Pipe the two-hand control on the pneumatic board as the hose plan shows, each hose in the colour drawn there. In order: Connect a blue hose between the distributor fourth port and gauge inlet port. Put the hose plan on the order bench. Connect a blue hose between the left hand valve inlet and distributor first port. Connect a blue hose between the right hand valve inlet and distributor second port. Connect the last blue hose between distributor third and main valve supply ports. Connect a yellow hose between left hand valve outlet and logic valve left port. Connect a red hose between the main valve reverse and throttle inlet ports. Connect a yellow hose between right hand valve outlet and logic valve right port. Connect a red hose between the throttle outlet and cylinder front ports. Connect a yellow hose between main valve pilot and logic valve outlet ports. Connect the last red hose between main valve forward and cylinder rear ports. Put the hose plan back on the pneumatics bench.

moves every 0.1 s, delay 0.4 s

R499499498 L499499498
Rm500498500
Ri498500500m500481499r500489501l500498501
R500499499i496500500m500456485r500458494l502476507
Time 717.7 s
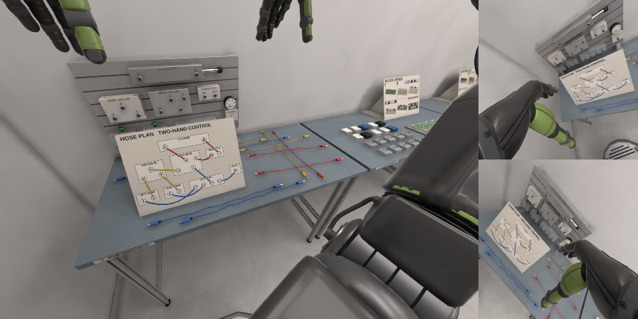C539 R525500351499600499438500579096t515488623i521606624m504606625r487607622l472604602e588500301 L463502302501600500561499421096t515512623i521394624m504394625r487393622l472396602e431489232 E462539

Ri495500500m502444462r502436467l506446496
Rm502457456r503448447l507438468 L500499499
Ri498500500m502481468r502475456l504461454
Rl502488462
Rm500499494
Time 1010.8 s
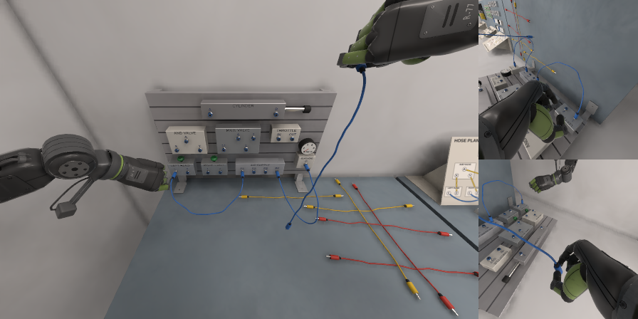C538 R557508334498537593400500498002t518534606i519558608m506544564r490542557l478542551e630536260 L438587339475565572410457507013t517473607i517433608m506457574r490459566l479461560e374545256 E500537

hold
hold
hold
hold
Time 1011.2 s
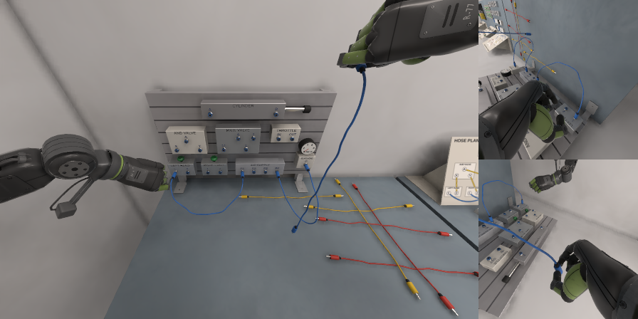C538 R557508334498537593400500498002t518534606i519558608m506544564r490542557l478542551e630536260 L438587339475565572410457507013t517473607i517433608m506457574r490459566l479461560e374545256 E500537

hold
hold
hold
hold
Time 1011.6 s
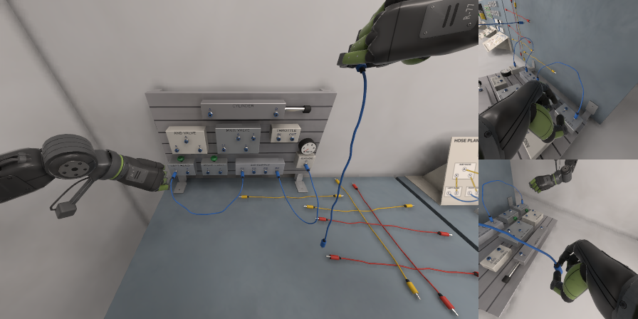C538 R557508334498537593400500498002t518534606i519558608m506544564r490542557l478542551e630536260 L438587339475565572410457507013t517473607i517433608m506457574r490459566l479461560e374545256 E500537

hold
hold
hold
hold
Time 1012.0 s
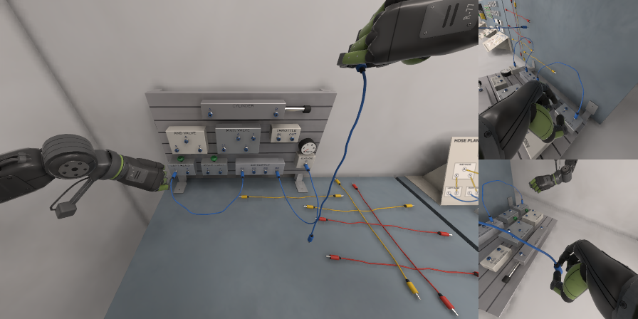C538 R557508334498537593400500498002t518534606i519558608m506544564r490542557l478542551e630536260 L438587339475565572410457507013t517473607i517433608m506457574r490459566l479461560e374545256 E500537

hold
hold
hold
hold
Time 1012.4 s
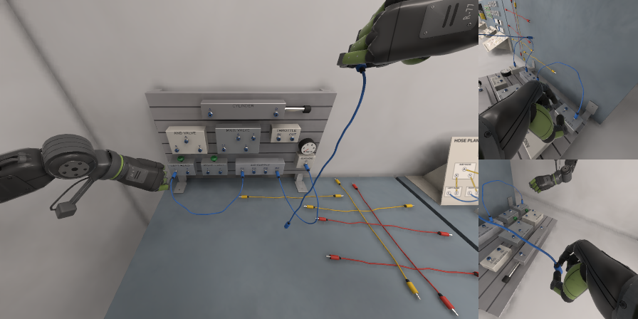C538 R557508334498537593400500498002t518534606i519558608m506544564r490542557l478542551e630536260 L438587339475565572410457507013t517473607i517433608m506457574r490459566l479461560e374545256 E500537

R501505499499500500500
R501512500498501499500 L499498500
R502519501498501499500 L498497501
R502524502497500499500 L497497502
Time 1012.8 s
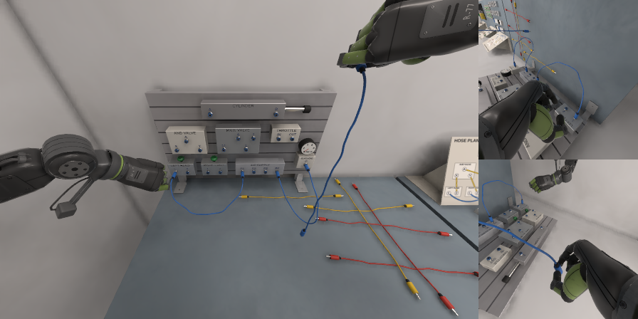C538 R557508334498537593400500498002t518534606i519558608m506544564r490542557l478542551e630536260 L438587339475565572410457507013t517473607i517433608m506457574r490459566l479461560e374545256 E500537

R503528502496500499500 L497497502500500501500
R502530502496500499500 L497497502
R502531502496500499500 L497496501
R500531503496500498500e503506493 L496496501
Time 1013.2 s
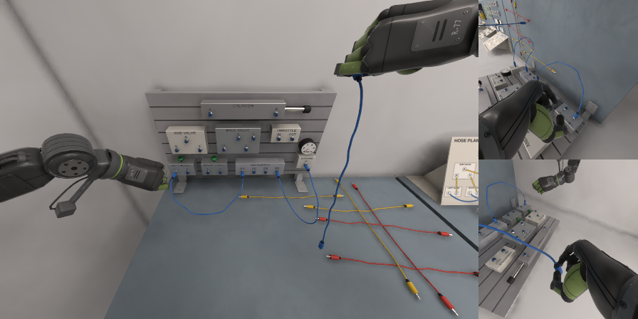C538 R557513334500539592400501499002t518534606i519558608m506544564r490542557l478542551e631537259 L437587339475565572410457507013t517473607i517433608m506457574r490459566l479461560e374545256 E500537

R491524501496501498500 L496497502
R479515498497501498500 L497497502
R471510497498500498500 L497496502501500501500
R468510497498500498500 L496497502
